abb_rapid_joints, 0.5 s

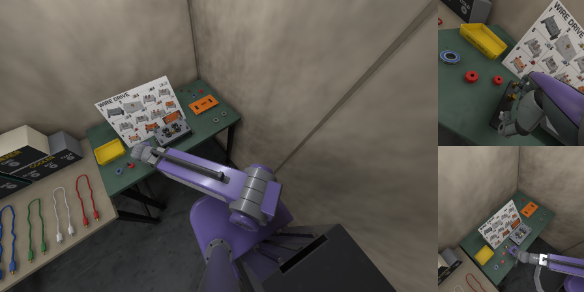R joints -38 78 32 -23 -46 40, 552 338 53, 0 0 -100, 99 16 0, 24, tips 16 19 106, 16 78 105, 6 36 86, -8 31 79, -18 32 70. Torso joints 713. Base. Camera 12 139 827, 45 -23 -86, -46 -89 0
MoveAbsJ [-37.7,77.5,31.8,-23.4,-46.4,40.2], vmax, fine, tool0;
g_MoveTo 23.5;
Set_thumb [16.3,18.7,106.5];
Set_index [16.2,78.1,105.3];
Set_middle [6.1,36.3,86.3];
Set_ring [-8.5,31.2,78.5];
Set_little [-18.1,32.1,70.3];
Set_torso [713.1];
Set_base [0.0,0.0,0.0];

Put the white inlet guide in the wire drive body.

MoveAbsJ [-37.8,77.5,33.5,-23.5,-46.5,40.3], vmax, fine, tool0;
g_MoveTo 23.4;
Set_thumb [16.3,18.8,106.4];
Set_index [15.8,78.0,105.3];
Set_middle [5.8,35.7,85.9];
Set_ring [-8.5,31.1,78.2];
Set_little [-17.9,32.2,70.0];
Set_base [-16.1,-15.0,0.0];
